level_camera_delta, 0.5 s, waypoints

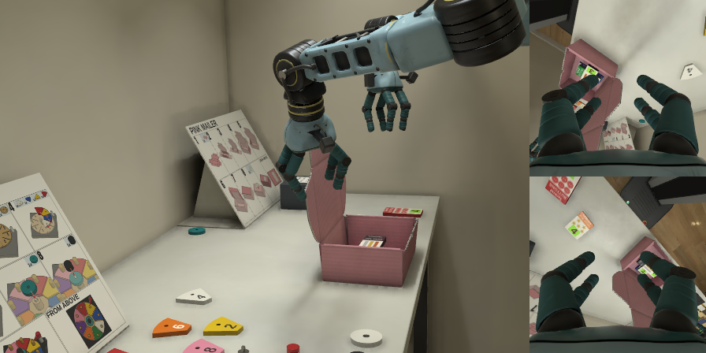R 281 199 1545, 1 99 -13, 42 -13 -90, 59, tips 19 -38 131, 19 37 131, -19 38 131, -19 -37 131. L 79 242 1123, 11 94 32, -95 19 -25, 50, tips 19 33 131, 19 -33 131, -19 -33 131, -19 33 131. Base. Camera 1263, -1 20 98, 100 4 0

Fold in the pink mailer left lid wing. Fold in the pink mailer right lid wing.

R455508505488457514495t500503500i500497500m500497500r500503500 L473482508504545507501t500500500i500500500m500500500r500500500 B500500500
